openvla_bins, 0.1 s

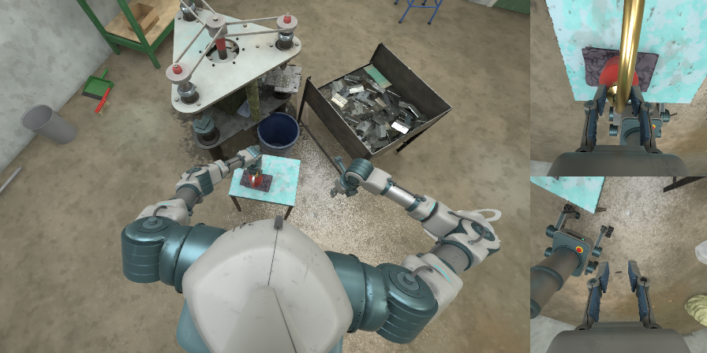R 297 65 892, 0 37 93, 95 -28 11, 32. L -54 -18 1191, 0 36 93, 98 18 -6, 39. Base. Head 11 69. Camera 1715, 0 -36 -93

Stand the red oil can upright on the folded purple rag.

128 128 128 128 128 128 84 128 129 130 128 128 128 78 128 128 128 128 128
